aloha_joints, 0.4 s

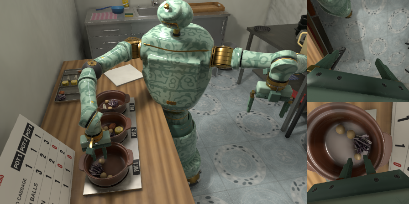R joints 104 21 -105 55 -109 95 -28, 651 -203 70, 0 0 -100, 52 -85 0, 33. L joints 134 82 -99 113 158 -141 88, 400 421 253, 0 0 -100, 0 100 0, 110. Torso joints 246. Base. Camera 1152 184 794, -77 -23 -60, -28 96 -1
[2.344, 1.423, -1.728, 1.972, 2.763, -2.455, 1.536, 1.00, 1.812, 0.375, -1.835, 0.957, -1.898, 1.654, -0.484, 0.30, 0.246, 0.000, 0.000, 0.000]

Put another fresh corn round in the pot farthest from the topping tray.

[2.344, 1.422, -1.728, 1.973, 2.764, -2.455, 1.537, 1.00, 1.948, 0.553, -1.844, 1.231, -1.907, 1.744, -0.390, 0.46, 0.246, 0.000, 0.000, 0.000]
